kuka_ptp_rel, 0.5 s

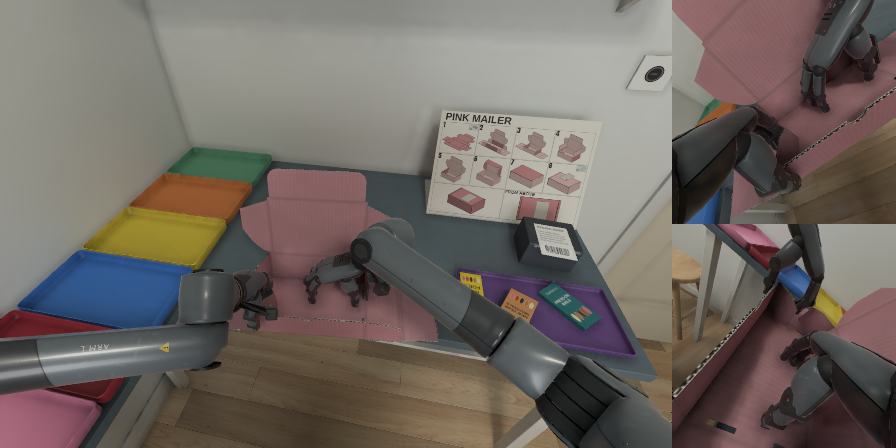R joints 47 18 -50 78 69 -63 -38, 560 83 798, 1 1 -100, 4 100 1, 80, tips 17 -2 124, 28 93 125, 6 95 124, -17 95 121. L joints 26 78 -62 130 17 -59 84, 484 226 831, 1 0 -100, -100 -6 -1, 48, tips 17 -15 123, 26 -79 125, 6 -79 125, -15 -78 121. Torso joints 640. Base. Head 9 41. Camera 129 12 1403, 75 11 -66, 15 -99 0

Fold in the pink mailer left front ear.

R: GRIP(64.8)
L: PTP_REL {A1 0.61, A2 -1.97, A3 -0.33, A4 -0.06, A5 -0.38, A6 -1.92, A7 0.03}
L: GRIP(47.2)
L: SET_index({index_x 0.1, index_y 0.0, index_z -1.0})
